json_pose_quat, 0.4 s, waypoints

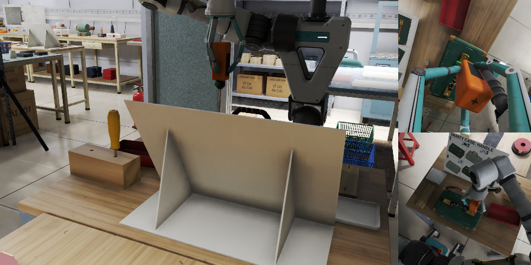R 408 -190 1056, -5 0 -100, -100 3 5, 35, tips 0 -16 197, 25 14 199, -23 14 199. Camera 1371 243 1222, -84 -43 -32, -46 89 1
{"arm": {"position": [0.408, -0.190, 1.056], "rotation": [0.017, 0.698, -0.716, -0.015], "gripper": 0.035, "thumb": [0.000, -0.016, 0.197], "index": [0.025, 0.014, 0.199], "middle": [-0.023, 0.014, 0.199]}}

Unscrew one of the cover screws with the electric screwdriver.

{"arm": {"position": [0.408, -0.189, 1.061], "gripper": 0.020, "thumb": [0.000, 0.009, 0.187], "index": [-0.012, -0.008, 0.183], "middle": [0.014, -0.007, 0.183]}}
